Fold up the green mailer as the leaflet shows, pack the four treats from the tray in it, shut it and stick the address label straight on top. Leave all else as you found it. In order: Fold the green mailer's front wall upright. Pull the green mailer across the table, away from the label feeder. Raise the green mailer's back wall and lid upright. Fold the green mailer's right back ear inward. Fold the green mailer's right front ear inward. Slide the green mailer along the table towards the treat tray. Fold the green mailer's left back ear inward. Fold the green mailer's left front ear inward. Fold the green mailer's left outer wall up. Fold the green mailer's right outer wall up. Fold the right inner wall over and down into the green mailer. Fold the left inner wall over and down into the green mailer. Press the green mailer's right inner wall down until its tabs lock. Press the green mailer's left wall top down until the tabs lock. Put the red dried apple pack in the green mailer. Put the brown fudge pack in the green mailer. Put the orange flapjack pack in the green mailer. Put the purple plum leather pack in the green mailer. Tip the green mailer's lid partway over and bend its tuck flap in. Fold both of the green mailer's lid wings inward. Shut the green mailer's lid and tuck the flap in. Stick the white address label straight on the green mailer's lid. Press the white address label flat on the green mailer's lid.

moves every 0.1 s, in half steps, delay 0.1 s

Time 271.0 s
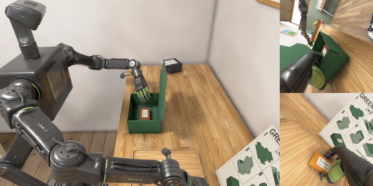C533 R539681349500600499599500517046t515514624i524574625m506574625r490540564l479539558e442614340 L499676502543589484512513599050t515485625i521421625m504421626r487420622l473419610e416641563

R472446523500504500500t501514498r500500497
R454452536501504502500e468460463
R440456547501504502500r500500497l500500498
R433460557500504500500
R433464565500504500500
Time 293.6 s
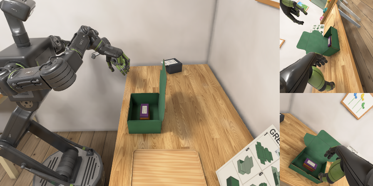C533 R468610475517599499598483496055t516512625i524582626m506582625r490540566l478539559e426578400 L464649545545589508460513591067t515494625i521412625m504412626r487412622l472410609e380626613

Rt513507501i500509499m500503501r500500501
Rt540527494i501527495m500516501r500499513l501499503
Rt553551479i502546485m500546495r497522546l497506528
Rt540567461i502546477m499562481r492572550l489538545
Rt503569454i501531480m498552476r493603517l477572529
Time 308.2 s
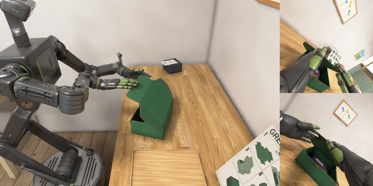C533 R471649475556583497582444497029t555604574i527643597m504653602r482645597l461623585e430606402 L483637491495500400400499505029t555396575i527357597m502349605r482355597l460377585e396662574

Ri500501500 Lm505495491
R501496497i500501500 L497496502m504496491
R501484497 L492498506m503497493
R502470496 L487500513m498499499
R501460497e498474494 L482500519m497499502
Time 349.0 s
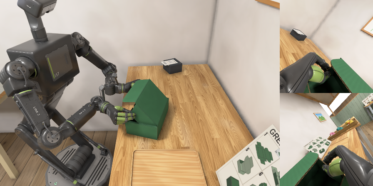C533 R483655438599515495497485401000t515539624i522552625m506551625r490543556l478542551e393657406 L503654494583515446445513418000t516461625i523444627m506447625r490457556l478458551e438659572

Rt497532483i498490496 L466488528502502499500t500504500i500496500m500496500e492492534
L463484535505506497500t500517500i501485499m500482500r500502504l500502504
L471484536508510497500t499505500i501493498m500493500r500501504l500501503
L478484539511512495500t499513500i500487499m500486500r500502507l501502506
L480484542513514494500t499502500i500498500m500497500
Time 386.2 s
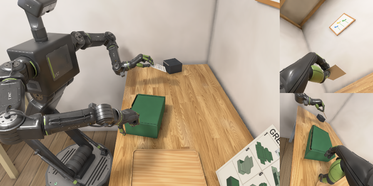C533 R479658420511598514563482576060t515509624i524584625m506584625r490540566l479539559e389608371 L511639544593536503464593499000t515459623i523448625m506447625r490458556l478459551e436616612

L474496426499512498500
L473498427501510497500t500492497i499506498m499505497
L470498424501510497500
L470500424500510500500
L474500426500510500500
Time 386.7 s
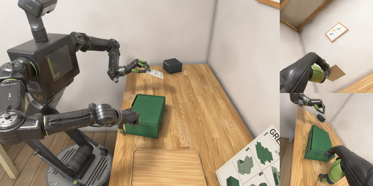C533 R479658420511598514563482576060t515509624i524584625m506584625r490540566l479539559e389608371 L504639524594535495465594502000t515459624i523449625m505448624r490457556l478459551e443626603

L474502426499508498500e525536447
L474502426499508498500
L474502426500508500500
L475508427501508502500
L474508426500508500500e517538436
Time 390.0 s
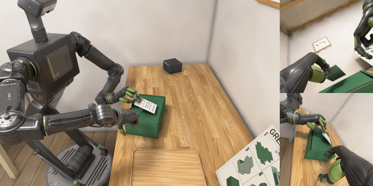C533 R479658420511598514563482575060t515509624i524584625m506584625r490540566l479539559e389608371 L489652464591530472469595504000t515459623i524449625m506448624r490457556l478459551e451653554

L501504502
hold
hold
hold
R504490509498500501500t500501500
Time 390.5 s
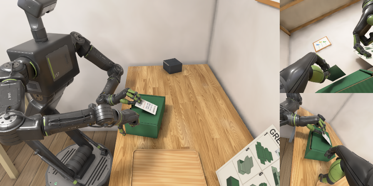C533 R479658420511598514563482576060t515509624i524584625m506584625r490540566l479539559e389608371 L490654463591530472470595503000t515459624i524449625m506448624r490457556l478459551e451654553

R511482519497498502500
R518474531497494502500t501507500i499497500m500497500r500500499 L499502503500502500500
R524472539497494502500t500503500i500497500r500501500
R526474543497494502500t501510499i499494500m500495499r500500499l500500499 L498504504
R527478540494494502500t500501500i500497500m500497500r500500501l500499500
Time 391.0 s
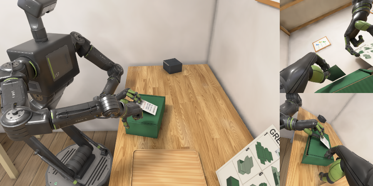C533 R483654426509599512561485578053t515513624i524581625m506582625r490540566l479539559e395606374 L490655463591530471470595503000t515459623i524449625m506448624r490457556l478459551e450653554

R528484542494492502500t500508500i500496500m500496500r500500499 L497504502498500501500
R530490540495492503500t500499501r500500501l500500501
R532492541497494502500t500506500i500497500r500500499l500501500 L498504504
R533494543497494502500t500499500m500498500r500500501 L498504504501500502500
R533494543495494503500t500505499i500497500m500498500r500500499 L497504502
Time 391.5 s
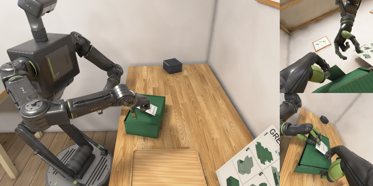C533 R492651437506599508556490582042t515519625i523576625m506577625r490540566l479539559e407604382 L490656464591530471469595502000t515459624i524449625m506448624r490457556l478459551e450654554

R533494543494494502500t499500500m500497500r500500501l500499500e546488544 L497502502499502503500
R531496542496492501500t500506499i500497499r500500499 L497502502
R528496542497492502500t500500501i500498500m500497500r500500501 L497502502501500502500
R526504543495494503500t501505500i500497500r500500499 L496504501
R526508543494494502500t500499500i500499500m500498500r500500501 L496502501499500503500
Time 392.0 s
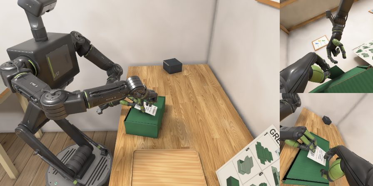C533 R500651448502600505550495586035t515523624i523573625m506573625r490540566l479539559e419603393 L489658464590532471467594503000t515459624i524449625m506448624r490457556l478459551e449654554

R522516543494494502500t500499500i500499500 L496504501499500503500
R518520541497494502500m500499500 L498504501501500502500
R514516532498494501500t500499500 L498504501501500502500m500503499
R510512522497496499500 L498502501501500502500
R503504512
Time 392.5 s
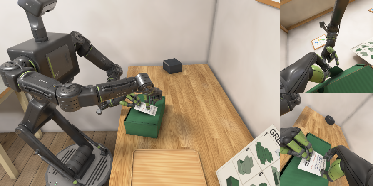C533 R506655458500600501545499589034t515522624i523571625m506571625r490540566l479539559e427604406 L489659464589534471465594503000t515459624i524449625m506448625r490457556l478459551e449654554

hold
R497498499500500500500
hold
hold
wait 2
L496498498
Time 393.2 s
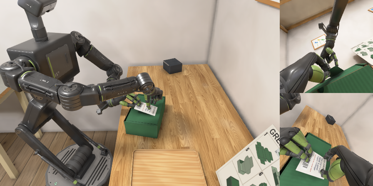C533 R506656459500600500545500589034t515522624i523571625m506571625r490540566l479539559e428605408 L489659464589535471465594504000t515459624i524449625m506448625r490457556l478459551e449654554

hold
hold
hold
R500500500
R500504500
R500508500
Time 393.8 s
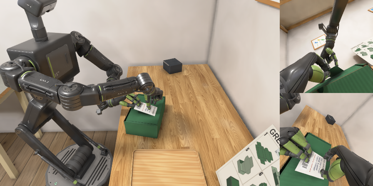C533 R506656458500600500545500589034t515522624i523571625m506571625r490540566l479539559e428605408 L489659464589535471465594504000t515459624i524449625m506448625r490457556l478459551e449654554

R502510499
R502512499
R500512500
R500512500
R500512500
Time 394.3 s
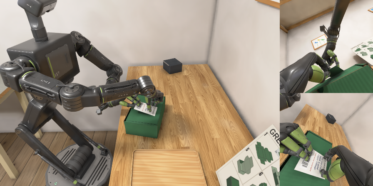C533 R507660458500600500545500589034t515522624i523571625m506571625r490540566l479539559e429607410 L489659464589535471465594504000t515459624i524449625m506448625r490457556l478459551e449654554

R500510500
R497506499
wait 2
Lt501494498i499504498
L497494499t500498499i500501499m500501499
Rt500500501 Lt500501500i500499500m500499500
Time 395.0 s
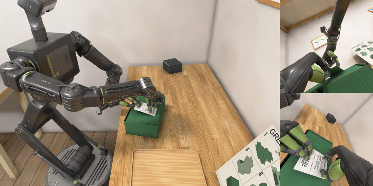C533 R508661458500600500545500589034t515522624i523571625m506571625r490540566l479539559e429607411 L489659464589535471465594504000t515460624i523449625m506448625r490457556l478459551e449654554

L499494498t500502500i500496500m500496500
Lt500504500i500494501m500494501
R497506499 L498496501t501508500i500488501m500491501r500502503l500500503
L492498503t501508499m500492500r500503504l500501503
R496506501 L486498504t501506499i500494500m500495500r500502506l501502506
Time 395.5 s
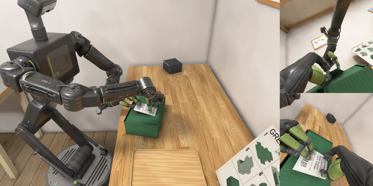C533 R508661458500600500545500589034t515522625i523571625m506571625r490540566l479539559e429608411 L488659464589535471465594504014t514470625i523441626m506441625r490458558l478459552e449654554

Re502498499 L479498505t501503499l500501504
R496504498 L477496506t501502500i500499500m501499501r500500503l500500503
R496504498 L477498506t501500500i500499500r500500502l500500502
R497504499 L477496506t500498500m500498500r500500502l501501503
Rt500499499 L479498505t500496500i500499500r500500502e500500500
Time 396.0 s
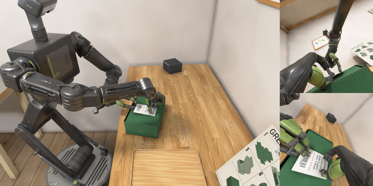C533 R507662458500600500545500589034t515523625i523571625m506571625r490540566l479539559e429607410 L483658465589535471465594504024t516475624i523437626m507437626r490460564l478460558e447656555

L480496506t500498501i500498500m500498500r500500502
R497498499 L481492508t500498500
L481492508t499501500i500498500m500498500
L483490507
L486488507i500498500m500498500
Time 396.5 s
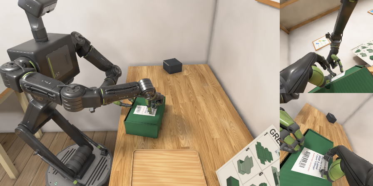C533 R508663458500600500545500589034t515522624i523571625m506571625r490540566l479539559e429608410 L479657467589535471465594504023t515473624i523434626m506434625r490460566l479461560e447657556

L490488507
L492490506
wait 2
L497498499
hold
L498498504t500503500i500497500m500497500
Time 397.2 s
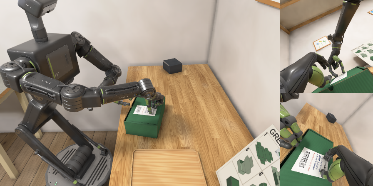C533 R508663458500600500545500589034t515522624i523571625m506571625r490540566l479539559e429608410 L477655468589535471465594504026t515473624i524433626m506433625r490460566l479461560e446657557

R497500499 L502492521501502502500
L506486542t500505500i500495500m500495500
R498502501 L513480566504504502500t500506500i500494500m500494500e516466574
Rt500503500i500499500m500499500r500500499 L518478584505506504500
R497504499t501508499i500497499m500497499r500500497l500501498 L521478592505506504500t500509500i500492500m500492500
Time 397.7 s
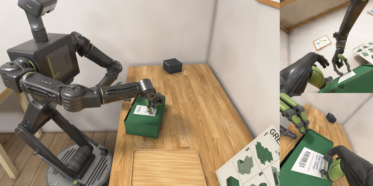C533 R508663458500600500545500589034t515522624i523571625m506571625r490540566l479539559e429608410 L479653479588537469463593507038t515479624i524426626m506426625r490460566l479461560e448653566

Rt501513498i500494499m500494499l501500497 L522482591504506502500t500505500i500496500m500496500e497436603
R497506499r500500497l501501497 L523484588504506502500t500511500i500490500m500490500
Rt500495501i500503501m500503501r500500502l500500502 L525486587505506504500t500504500i500496500m500496500
Rt499489502r500500502l500500502 L526488589505506504500t500512500i500488500m500488500
R496504498i500507502 L526488589503508505500t501504500i500496500m500496500
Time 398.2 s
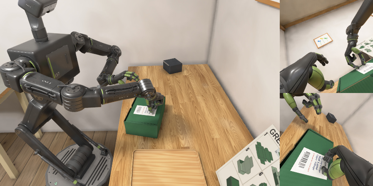C533 R508663458500600500545500589022t516530623i523567624m506567624r490540564l479539558e429608411 L485649503584541466460591513058t514490624i524416626m506416626r490460566l479461560e446636594

Rt499492501i501506501m500504501r500500501l500500501 L529488589505508504500t501514500i500487500m500487500
Rt500494501m500504501 L533490589504506502500t500506500i500495500m500495500
Rt500495501 L535494588504506502500t500514499i500489499m500486499
L534496583505506504500t500506500m500494500
R496506498m500502501 L527496569505504504500t500510498i500493499m500490499
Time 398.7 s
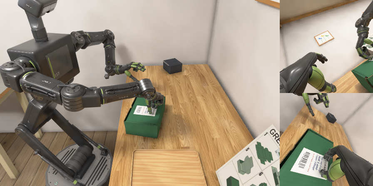C533 R508663458500600500545499589036t515522625i524573626m506572625r490540566l479539559e429608411 L494647527580546462459589519089t515505624i524402626m507401625r490460566l479461560e434612614

L518496545t500505499i500494499m500494500
L507496522501502502500
Ri499500500 L501498504
Rt500498500
Ri500499500 L499498498
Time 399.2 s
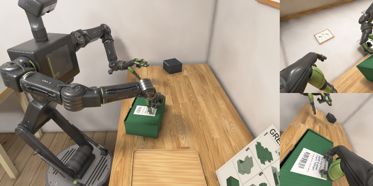C533 R508663459500600500545500589037t515521625i524574626m506572625r490540566l479539559e429608411 L497647535579548461457588521096t515512623i524394624m507394625r490460566l479461560e428603619

Ri500498500m501501501
Rt500499500
Ri500498500
Rm500501501 L498496497
hold
Rt499500500
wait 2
R496498498t500501500
R495490496m500500501
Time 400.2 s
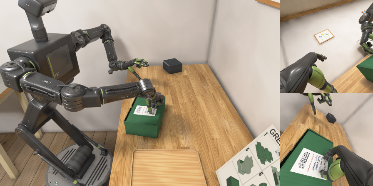C533 R508663459501600501545499589035t515521624i524571626m506572625r490540566l479539559e429608411 L497647535579548461457588521096t515512623i524394624m507394625r490460566l479461560e428603618

R492484498
R488480501t500501500m500499500
R477482506m500499499
R467490508 L497498499
R461498510
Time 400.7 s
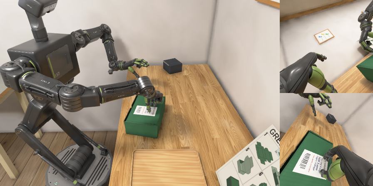C533 R506660459500600500545500589034t515522624i524571626m506571626r490540566l479539559e428606408 L497647535579548461457588521096t515512623i524394624m507394625r490460566l479461560e428603618

R461506510
R473512506e489500483
R484516501
R494512499
R497512499
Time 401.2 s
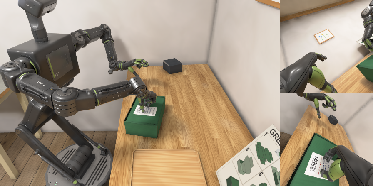C533 R498662461500600500545500589034t515522624i524571626m506571625r490540566l479539559e425606401 L497647535579548461457588521096t515512623i524394624m507394625r490460566l479461560e428603618

R499508498
hold
R498506497
Rm500501501
hold
Rm500502501
hold
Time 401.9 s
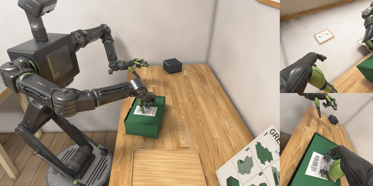C533 R498663461500600500545499589033t515522624i524571626m506570625r490540566l479539559e424607402 L497647535579548461457588521096t515512623i524394624m507394625r490460566l479461560e428603618

hold
R496496498
R496488498
R494480499
R489478502
R477484506m500499500
R467490508
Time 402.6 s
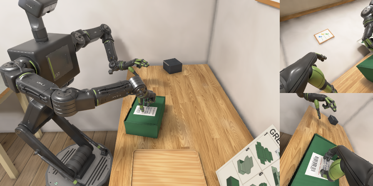C533 R497661461500600500545500589034t515522624i524571626m506572626r490540566l479539559e424606401 L497647535579548461457588521096t515512623i524394624m507394625r490460566l479461560e428603618

R462498508
R462504508e487494480
R473512503
R487514502
R496514501
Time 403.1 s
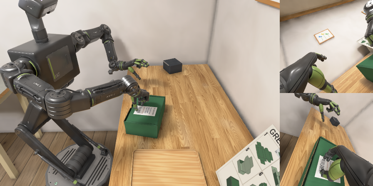C533 R489661463500600500545500589034t515522624i524571626m506571626r490540566l479539559e421605395 L497647535579548461457588521096t515512623i524394624m507394625r490460566l479461560e428604619

R497514499
R499508498
R496506498
Rm500501500
hold
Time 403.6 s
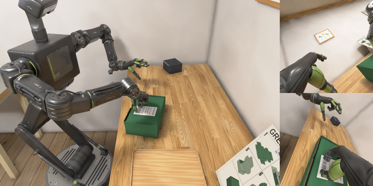C533 R489664463500600501545499589033t515522624i524571626m506570625r490540566l479539559e421606396 L497647535579548461457588521096t515512623i524394624m507394625r490460566l479461560e428604619

hold
R498484497
R497464495500500500500t500495500i500505500m500506501
R493444490503504498500m500506500
R486438478507510496500t500495500i500505500e476468468
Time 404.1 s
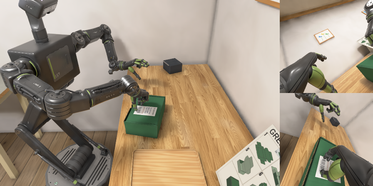C533 R489659463500600501546499589038t515521624i524573626m506574626r490540566l479539559e420605395 L497647535579548461457588521096t515512623i524394624m507394625r490460566l479461560e428604619

R473438456510514493500t500492500i500508500m500507500 Le505498497
R462444436510516493500t500495500i500505500m500504500
R460450426512514492500t500488500i500511500m500511500
R457460425510514493500t500496500i500504500m500504500 L497502499500500500500
R458458430510514493500t500488500i500511500m500512500 L497498499
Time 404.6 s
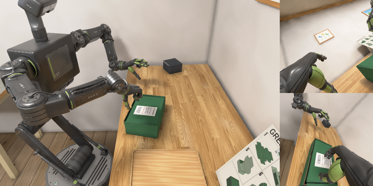C533 R481645449507599509556488582060t515510625i524585626m506584625r490540566l479539559e407598381 L497647535579548461457588521096t515512623i524394624m507394625r490460566l479461560e428603618

R458462434508512494500t500495500i500504500m500505500
R458466434508512494500t500487500i500512500m500512500
R459468431508512494500t500494500i500506500m500505500
R459470429508512494500t501488499i500509500m500512500
R462474432507510496500t501493499i500506499m500507500
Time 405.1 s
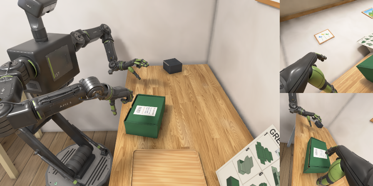C533 R471635431515598516565478573085t515497625i524597626m507597626r490540566l479539559e386598369 L497647535579548461457588521096t515512623i524394624m507394625r490460566l479461560e428603618

R468480445505508497500t500492498i500508498m500509499
R477488462506506498500m500504500e460496491
R487494480
R496496493t500499500
hold
